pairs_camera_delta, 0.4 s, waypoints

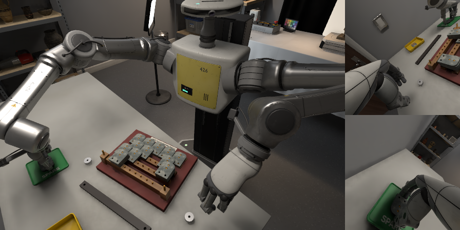R -461 170 712, 3 77 64, -68 -45 58, 53, tips 13 15 134, 26 84 135, 7 84 135, -11 44 66. L 109 198 477, 3 77 64, 79 -41 45, 35, tips 14 -25 134, 25 -76 135, 7 -77 135, -11 -43 71. Base. Camera 589, -4 -77 -64

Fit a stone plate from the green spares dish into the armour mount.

R: position x=+0 y=-2 z=-1 rotation rx=+0.3 ry=-0.1 rz=+0.2 grip=-15 thumb thumb_x=+0 thumb_y=+7 thumb_z=+0 index index_x=-1 index_y=-2 index_z=+0 middle middle_x=+0 middle_y=-2 middle_z=-1 ring ring_x=+0 ring_y=+1 ring_z=-2 | L: position x=+0 y=+0 z=+0 grip=+1 thumb thumb_x=+0 thumb_y=+0 thumb_z=-1 index index_x=+0 index_y=+0 index_z=+0 middle middle_x=+0 middle_y=+0 middle_z=-1 ring ring_x=+0 ring_y=+0 ring_z=+0 | base forward=+0 left=+0 turn_left=+0.0
